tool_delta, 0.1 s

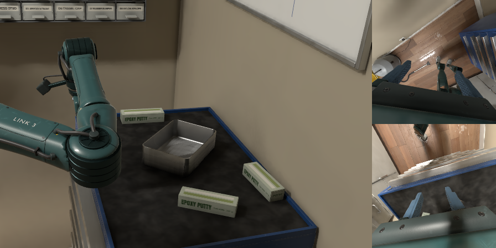R -188 512 957, 8 100 2, -27 0 96, 56. L -751 414 1323, 0 100 0, 89 0 -45, 110. Camera 1608, 3 43 90, 100 -7 0

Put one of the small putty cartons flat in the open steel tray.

R482534514499495538500 L500499500
